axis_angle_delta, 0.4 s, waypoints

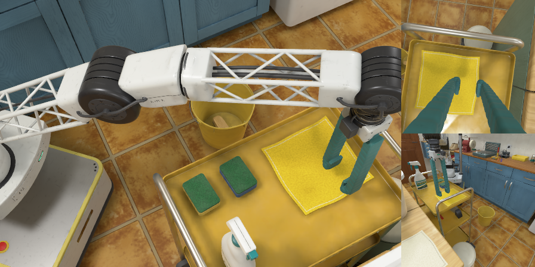R 1159 176 890, 4 5 -100, 72 -69 0, 48. Camera 1022 -369 1963, -19 45 -87, 95 32 -5

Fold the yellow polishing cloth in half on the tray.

position: 0.8 -0.3 -5.9; rotation: -0.79 0.59 0.18 2.6
